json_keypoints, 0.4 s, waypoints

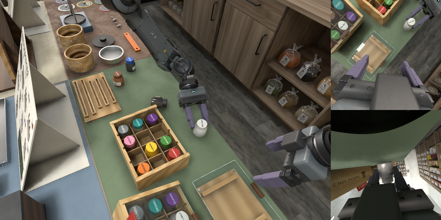R 269 49 836, 76 49 -42, -54 84 0, 42. L 430 228 968, -11 -41 -91, -97 25 0, 94. Base. Camera 711 61 1415, -61 -19 -77, -31 95 1
{"right": {"points": [178.5, -10.5, 887.1, 286.4, 22.8, 836.0, 252.6, 74.9, 836.3]}, "left": {"points": [442.5, 277.1, 1077.2, 374.5, 242.5, 968.5, 484.9, 213.7, 968.4]}, "base": [0.0, 0.0, 0.000]}

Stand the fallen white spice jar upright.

{"right": {"points": [179.3, -10.4, 885.4, 284.9, 26.8, 834.9, 256.5, 70.6, 834.7]}, "left": {"points": [442.9, 277.3, 1077.4, 374.9, 242.6, 968.6, 485.2, 213.9, 968.6]}, "base": [0.0, -0.1, 0.000]}
